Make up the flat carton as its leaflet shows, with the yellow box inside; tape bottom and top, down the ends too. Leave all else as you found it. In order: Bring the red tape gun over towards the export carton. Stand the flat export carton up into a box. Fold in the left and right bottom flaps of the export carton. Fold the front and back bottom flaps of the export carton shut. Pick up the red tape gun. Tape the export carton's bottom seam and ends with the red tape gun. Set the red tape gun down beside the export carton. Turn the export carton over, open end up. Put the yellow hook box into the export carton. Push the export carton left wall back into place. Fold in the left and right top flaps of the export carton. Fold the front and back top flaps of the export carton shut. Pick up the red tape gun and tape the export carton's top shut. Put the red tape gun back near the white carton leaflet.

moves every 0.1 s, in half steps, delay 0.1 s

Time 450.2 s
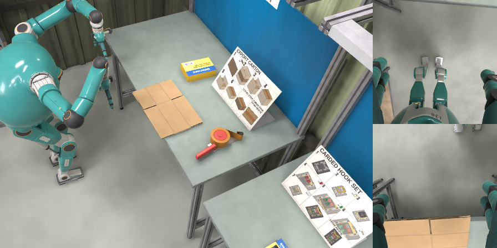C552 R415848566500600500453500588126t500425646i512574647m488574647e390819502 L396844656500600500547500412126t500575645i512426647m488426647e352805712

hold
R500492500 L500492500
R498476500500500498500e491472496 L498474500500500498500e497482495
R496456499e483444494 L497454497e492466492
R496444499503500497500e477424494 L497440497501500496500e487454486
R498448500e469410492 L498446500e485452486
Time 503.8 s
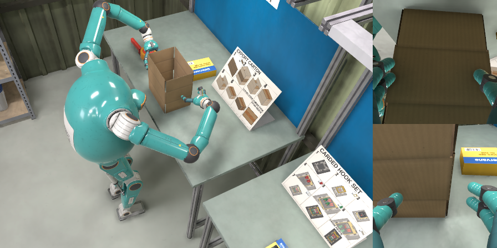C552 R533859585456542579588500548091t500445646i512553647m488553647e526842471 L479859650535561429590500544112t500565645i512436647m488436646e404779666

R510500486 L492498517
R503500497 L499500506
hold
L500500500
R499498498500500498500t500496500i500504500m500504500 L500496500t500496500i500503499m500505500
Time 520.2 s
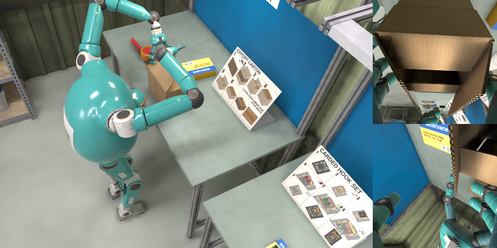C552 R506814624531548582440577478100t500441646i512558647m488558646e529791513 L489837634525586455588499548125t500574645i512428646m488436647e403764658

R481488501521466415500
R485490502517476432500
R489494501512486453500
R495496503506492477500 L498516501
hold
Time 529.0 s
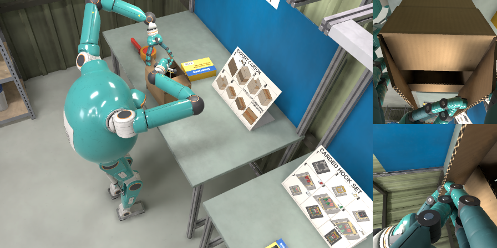C552 R500825623531521593492598480000t500522643i512523657m488521657e530801514 L484836632526586457588498548126t500579643i512428647m488432649e397765659

R529528515t500516489i500483497m500476494 L485520492t500485506i500505502m500503501
R533530518t500517488i500482497m500476494 L485522492t500486506i500503501m500499500
R534532521t500516489i500479496 L485522492t500488505i500501500m500497499
R536534521t500518487i500479496m500472492 L483522494t500489505i500499500m500496499
R536534521t500516489i500477495m500471492 L483522494t500489505i500498499
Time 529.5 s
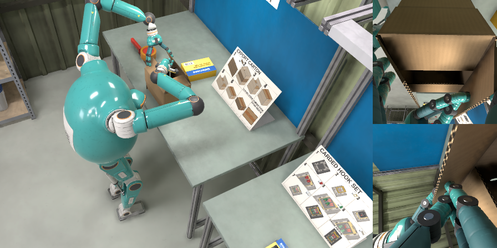C552 R501827625528525593489597477000t500522643i512522658m488518657e530801513 L484837632526586457588497547126t500581642i512430648m488433649e397765659

Rt500518487i500475495m500473492 L483522494t500489505i500498499m500497499
R534532519t500516489i500473494m500472492 Lt500489505m500495498
Rt500518487i500472494m500471491 Lt500486507m500496498
Rt500516489i500471493m500470491 Lt500483509
R529532515t500518487i500470493m500469490 L485520494t500480510
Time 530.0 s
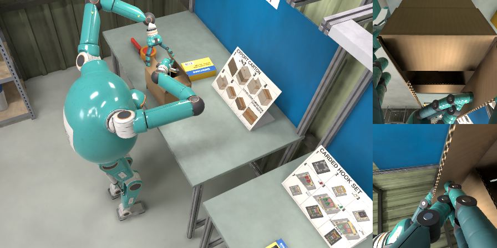C552 R501827625528525593491597477000t500521644i512522658m488516657e530801513 L484837632526587457588497547126t500586639i512427647m488428647e397766659

R519524507t500517488i500471493m500469490 L491514496t500476511
R508514500t500519487i500469492m500467489 L498506500t500474511
R496502493t500518488i500468491m500467488 L503498503t500476510
R485488486t500519486i500468490m500466487 L507492504t500481507
R480474483t500517488i500481496m500465487 L506490501497500503500
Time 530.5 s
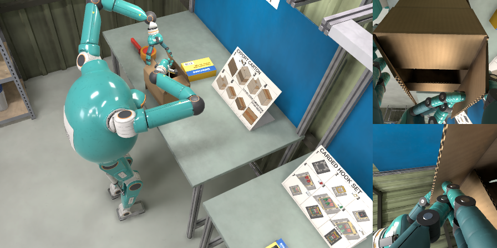C552 R499827623531524592491597478000t500519644i512517657m488512656e530802514 L485835633525587456588499547126t500568648i512423645m488427647e399765659

R474468481t500520486i500491498 L500492498t500490503
R473468483t500519487i500493499m500479494 L499492498t500494501i500508503
R477470486t500520486i500494499m500494499 L498492500t500496501i500510504
R483472492t500518487i500494499m500496499 L500496502t500498500i500511505
R491470496t500519487i500492499m500495499 Lt500500499i500512505m500502501
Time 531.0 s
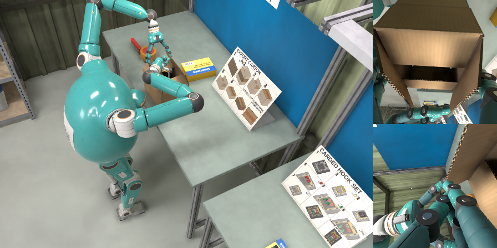C552 R493818619533519592493598482000t500521644i512521657m488516657e529799516 L485833633524586456588500547125t500566649i512421644m488426646e399764658

R497474495t500517488i500488498m500494499 L500500500t500501499
R499478496t500518487m500495499 Lt500501499i500511504m500501500
R499488498t500516489 Lt500501500
Rt500517488m500491498 Li500510503m500499500
Rt500515489i500489498 Lt500499500m500499500
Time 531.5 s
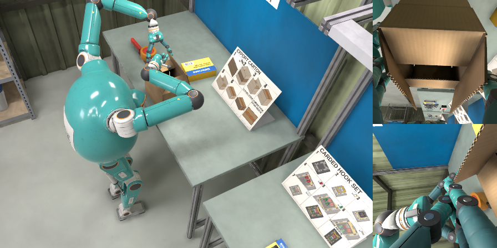C552 R492812618533519592494598482000t500523642i512522657m488518657e529793515 L485832633524586456588500547126t500573646i512427647m488427647e398764658

Rt500516489 Lt500499500
Rt500515490i500488498m500491499
Rt500516488i500487498
R502504500t500514490 Li500507502
R504504501t500516488m500491499 Li500506502
Rt500515489m500494499
Rt500517488
